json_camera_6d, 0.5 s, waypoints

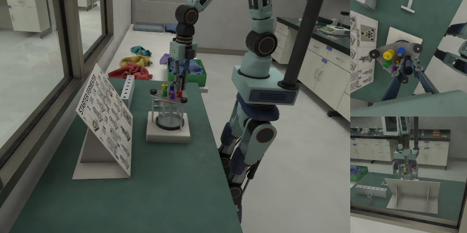R 20 -130 1083, -8 86 50, 79 -25 56, 18. Base. Camera 642, 8 -86 -50
{"arm": {"position": [0.020, -0.130, 1.083], "rotation": [-0.606, -0.441, 0.662, 0.792, -0.252, 0.557], "gripper": 0.018}, "base": [0.000, 0.000, 0.000]}

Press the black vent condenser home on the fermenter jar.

{"arm": {"position": [0.020, -0.130, 1.084], "rotation": [-0.606, -0.442, 0.662, 0.792, -0.251, 0.557], "gripper": 0.033}, "base": [0.000, 0.000, 0.000]}
